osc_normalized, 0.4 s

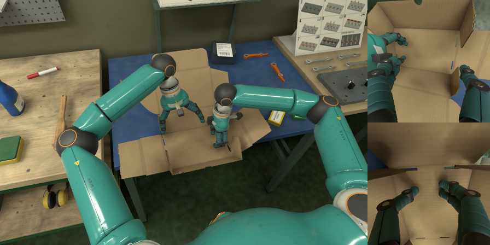R 497 -79 869, 0 0 -100, -100 -3 0, 39, tips 0 -29 145, 12 28 146, -12 28 146. L 506 54 980, -14 -22 -96, -5 98 -22, 125, tips 0 73 145, 12 -69 147, -12 -69 147. Base. Camera 23 181 1608, 60 -17 -78, -23 -97 3

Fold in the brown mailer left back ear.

[0.000, 0.000, 0.000, 0.000, 0.000, 0.000, 0.35, 0.000, 0.000, 0.000, 0.000, 0.000, 0.000, 0.000, 0.000, 0.000, 0.020, 0.169, 0.072, -0.291, 0.448, 0.477, -1.00, 0.000, 0.014, -0.009, 0.000, -0.020, -0.005, 0.000, -0.027, -0.006, 0.000, 0.000, 0.000]
